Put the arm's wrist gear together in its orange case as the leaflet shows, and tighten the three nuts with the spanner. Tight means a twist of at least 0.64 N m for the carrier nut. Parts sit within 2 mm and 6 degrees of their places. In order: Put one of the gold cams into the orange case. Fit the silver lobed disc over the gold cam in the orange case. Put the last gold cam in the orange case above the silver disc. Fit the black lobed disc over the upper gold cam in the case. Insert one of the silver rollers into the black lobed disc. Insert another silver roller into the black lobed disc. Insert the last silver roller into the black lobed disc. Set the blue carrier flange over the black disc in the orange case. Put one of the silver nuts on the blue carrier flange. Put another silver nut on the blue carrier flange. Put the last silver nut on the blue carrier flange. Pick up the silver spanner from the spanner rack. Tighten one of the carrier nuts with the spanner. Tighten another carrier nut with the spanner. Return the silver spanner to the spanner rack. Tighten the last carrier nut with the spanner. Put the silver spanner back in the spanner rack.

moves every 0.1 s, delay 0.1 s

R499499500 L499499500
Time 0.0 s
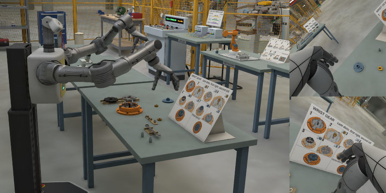C517 R532630728500600500600500509104t509490633i525612635m507613635r489613631e455597656 L499605864500600500400500491104t509510633i525388635m506387635r489387631e420604914

R499498500 L499498500
R499495500e502497502 L499495499e502497499
R499490499e501492501 L498490499e502492499
R498486499e501488501 L498486500e502488499
R498482500e502485502 L498482500e502485499
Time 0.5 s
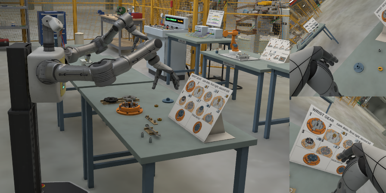C517 R532627728500600500600500509104t509490633i525612635m507613635r489613631e455593656 L498601864500600500400500491104t509510633i525388635m506387635r489387631e420600914

R499478500e502481502 L499479500e502480499
R499475500e502478502 L499475499e502477498
R499472500e502477502 L499472499e504477497
R499473499e502477502 L498473500e504478498
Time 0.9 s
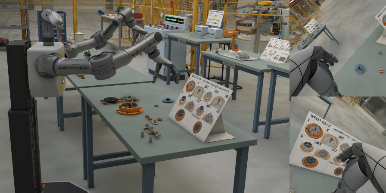C517 R532618728500600500600500509104t509490633i525612635m507613635r489613631e455584656 L499592864500600500400500491104t509510633i525388635m506387635r489387631e420591914

R499475499e502478502 L498475500e502478499
R498476500e502479502 L499476500e502478499
R498477500e502479502 L499476499e503478498
R499477500e502479502 L499477499e502479499
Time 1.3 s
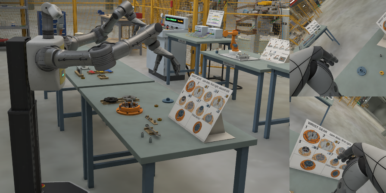C517 R532607728500600500600500509104t509490633i525612635m507613635r489613631e455574656 L499582864500600500400500491104t509510633i525388635m506387635r489387631e421580914

R499477500e502478502 L498477499e502479499
R499477500e502478502 L498477500e502479499
R498476499e501479502 L499476500e502478499
R498480499e502482502 L499479500e502482499
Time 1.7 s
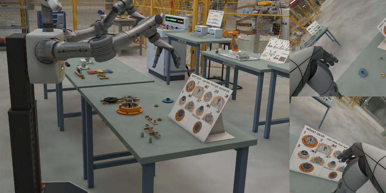C517 R532597728500600500600500509104t509490633i525612635m507613635r489613631e455564656 L498572864500600500400500491104t509510633i525388635m506387635r489387631e420570914

R499480499e502482502 L498479499e503482499
R499478500e502480502 L499478499e502480499
R499478500e502480502 L499478500e502480499
R498478500e502480502 L498478500e502480499
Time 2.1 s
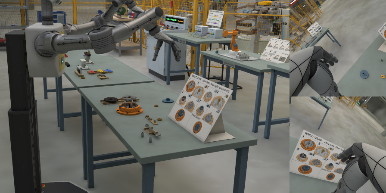C517 R532588728500600500600500509104t509490633i525612635m507613635r489613631e455555656 L499563864500600500400500491104t509510633i525388635m506387635r489387631e420562914

R498476500e502478502 L498476499e502479499
R499476500e502478502 L498476499e502478499
R499476499e502479502 L499477500e502478499
R499477499e502479502 L499477500e503479499
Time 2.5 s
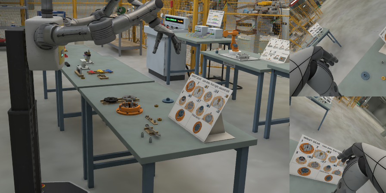C517 R532579728500600500600500509104t509490633i525612635m507613635r489613631e455545656 L498553864500600500400500491104t509510633i525388635m506387635r489387631e420552914

R499477500e502479502 L499477500e503479498
R498477500e502479502 L498477499e502479499
R498477500e502479502 L498477499e502479499
R498476499e502478502 L498476500e503479499
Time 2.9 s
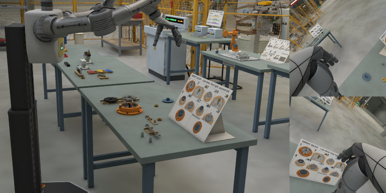C517 R532569728500600500600500509104t509490633i525612635m507613635r489613631e455535656 L499543864500600500400500491104t509510633i525388635m506387635r489387631e420542914

R499478499e502479502 L499478500e502480499
R499482500e502481502 L499482499e501481500
R499487500e502487502 L498487499e501486499
R498491500e502493502 L498491500e502493499
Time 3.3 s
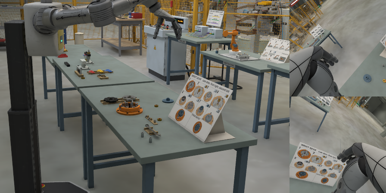C517 R532561728500600500600500509104t509490633i525612635m507613635r489613631e455527656 L499535864500600500400500491104t509510633i525388635m506387635r489387631e420533914

Re502498502
hold
R499499499
hold
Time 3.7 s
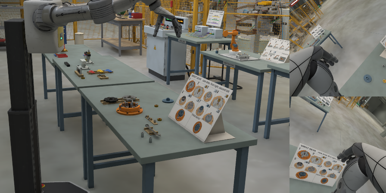C517 R532559728500600500600500509104t509490633i525612635m507613635r489613631e455526656 L499534864500600500400500491104t509510633i525388635m506387635r489387631e420533914

hold
hold
B502502507
B506507523
B510513540
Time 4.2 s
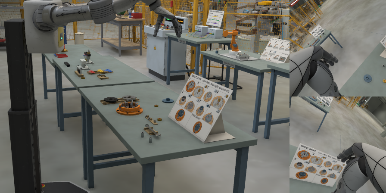C517 R533559730500600500599500511104t509490633i525612635m507613635r489613631e460526660 L497533866500600500401500489104t509510633i525388635m506387635r489387631e417533917

B513518553
B515521560
B515521562
B513519556
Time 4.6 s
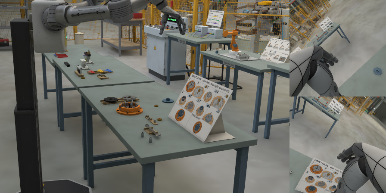C517 R542560770500600500596500527104t509490633i525612635m507613635r489613631e482526690 L486534898500600500404500473104t509510633i525388635m506387635r489387631e395533935

B511515545
B507509529
R499499492
hold
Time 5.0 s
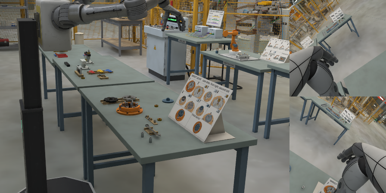C517 R544559798500600499593500537104t509490633i525612635m507613635r489613631e492526706 L472534919500600500407500462104t509510633i525388635m506387635r489387631e383533943

hold
hold
hold
hold
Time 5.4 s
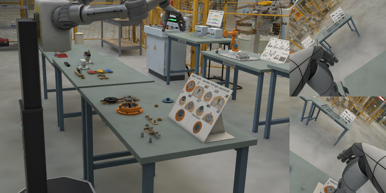C517 R544559796500600500593500537104t509490633i525612635m507613635r489613631e492526706 L473533917500600500407500463104t509510633i525388635m506387635r489387631e383533943

hold
hold
hold
hold
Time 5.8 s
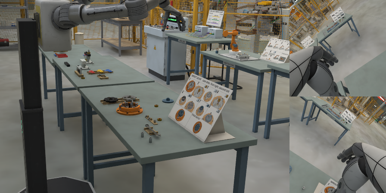C517 R544559797500600500593500537104t509490633i525612635m507613635r489613631e492526706 L473534918500600500407500463104t509510633i525388635m506387635r489387631e383533943

B500500501
B500500505
B500500507
B500500505
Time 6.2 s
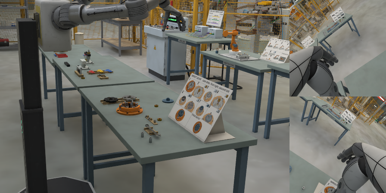C517 R544559798500600500592500538104t509490633i525612635m507613635r489613631e493526707 L472534918500600500408500462104t509510633i525388635m506387635r489387631e382533943

hold
hold
hold
hold
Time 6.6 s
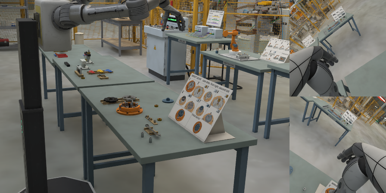C517 R544559799500600500592500539104t509490633i525612635m507613635r489613631e493526708 L471534919500600500408500461104t509510633i525388635m506387635r489387631e381533943

B500501501
B499502502
hold
hold
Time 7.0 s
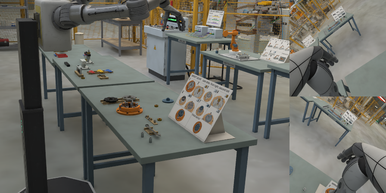C517 R544559800500600500592500539104t509490633i525612635m507613635r489613631e493526709 L470534920500600500408500461104t509510633i525388635m506387635r489387631e380533944

hold
hold
hold
hold
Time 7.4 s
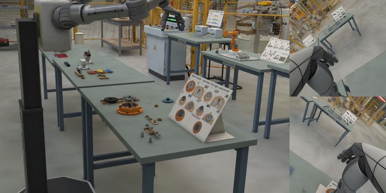C517 R544559800500600500592500539104t509490633i525612635m507613635r489613631e493526709 L470534920500600500408500461104t509510633i525388635m506387635r489387631e380533944

hold
hold
hold
Ri498500500m499486499r500495501
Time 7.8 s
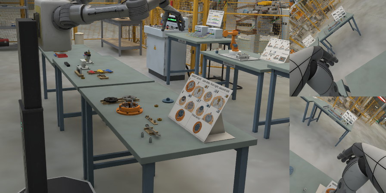C517 R543559800500600500592500539104t509490633i525612635m507613635r489613631e493526709 L470534920500600500408500461104t509510633i525388635m506387635r489387631e380533944

Ri495500500m498458489r499471498
Ri493500500m499440463r499437474
Ri494500499m501452449r501438447
Rm502477458r505465447
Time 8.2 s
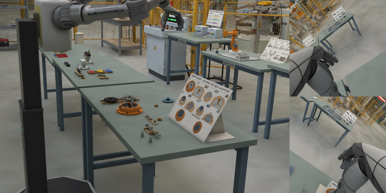C517 R544559800500600500592500539079t509490633i519612635m505559612r483563619e493526709 L470534920500600500408500461104t509510633i525388635m506387635r489387631e380533944

Rm501495480r503491469
Rm501499494r499499488
Rr500500494
hold
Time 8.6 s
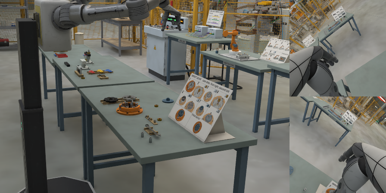C517 R543559800500600500592500539071t509490633i517608636m507547581r489543574e493526709 L470534920500600500408500461104t509510633i525388635m506387635r489387631e380533944

R498501501501500501500
R496504506504501503500
R494508511508503505500
R492511515511504507500
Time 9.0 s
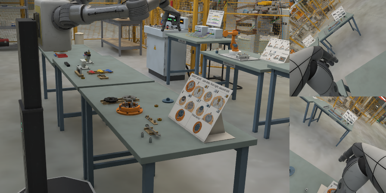C517 R543561802497600504593501538071t509490633i517608636m507547581r490544571e493528709 L470534920500600500408500461104t509510633i525388635m506387635r489387631e380533944

R489514520514505510500e503513505
R487516524517507513500
R485517528521510517500
R483517531524512521500e503527504
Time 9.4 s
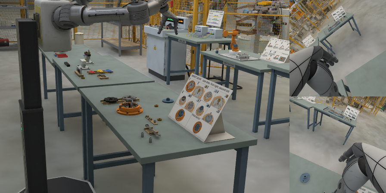C517 R538567813482595527595510530071t509490633i517608636m507547581r490544571e494536710 L470534920500600500408500461104t509510633i525388635m506387635r489387631e380533944

R483516532526514524500e501529503
R483513533528517529500e500536504
R483510533530520534500e499541506
R485505532532522540500e497543506
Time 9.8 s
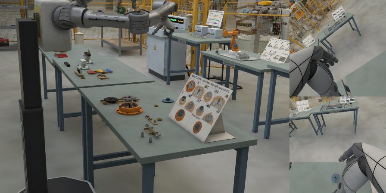C517 R530572829461564566591538517071t509490633i517608636m507547581r490544571e494549712 L470534920500600500408500461104t509510633i525388635m506387635r489387631e380533944

R489499529535524548500e493547503
R495490524537524554500e491549505
R499480516536520555500e489547505
R503471508533515552500e489541506
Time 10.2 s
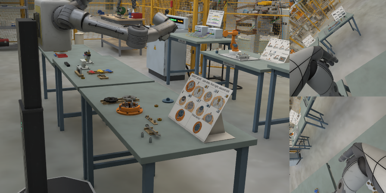C517 R527567843468493595551583523071t509490633i517608636m507547581r490544571e491567712 L470534920500600500408500461104t509510633i525388635m506387635r489387631e380533944

R505465501530510547500e490534507
R507462497528506542500e491529507
R509462493527503538500e492525509
R513464490526502536500e493522509
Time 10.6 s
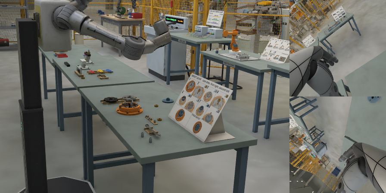C517 R531550843503444583496583556071t509490633i517608636m507547580r490544571e487578714 L470534920500600500408500461104t509510633i525388635m506387635r489387631e380533944

R517469488525501536500e493522510
R520477486523500537500e493522511
R522487486521499538500e492521511
R523497487520498539500e492520510
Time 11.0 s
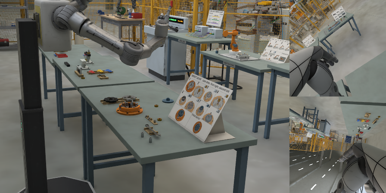C517 R543538837544432559456541580071t509490633i517608636m507547580r490544571e484585716 L470534920500600500408500461104t509510633i525388635m506387635r489387631e380533944

R521507490518496539500e492519510
R518515494516495539500e491519510
R514522499514494540500e491518510
R509529504511493540500e491517510
